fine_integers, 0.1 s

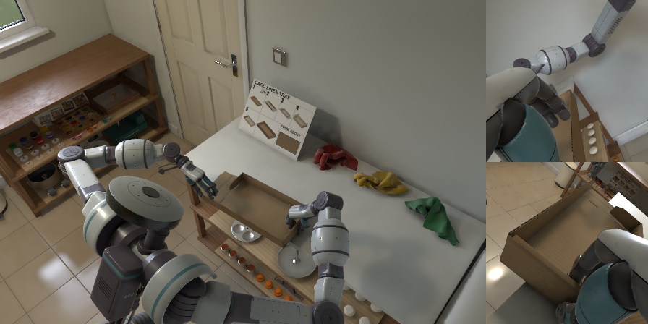R 702 -180 822, 0 1 -100, -27 96 1, 3, tips 22 49 151, 29 74 153, 5 71 153. L 522 224 892, 6 -50 -87, -10 86 -50, 75, tips 21 -10 153, 30 -106 155, 6 -106 154. Base. Camera -144 -809 2293, 47 53 -71, 71 -70 -6
70205,-17998,82199,-4287,31103,156,281,2239,4927,15081,2907,7374,15334,537,7123,15253,52231,22377,89216,-1709,29997,-8047,7480,2078,-1039,15278,2966,-10559,15461,626,-10558,15434,0,0,0

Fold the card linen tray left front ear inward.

70268,-17988,81127,-4333,31113,35,0,2515,7432,13983,2901,5594,14650,582,6527,15020,52666,22519,87019,-1707,30041,-8033,7498,2066,-1021,15244,2965,-10579,15461,623,-10540,15430,-2,7,3
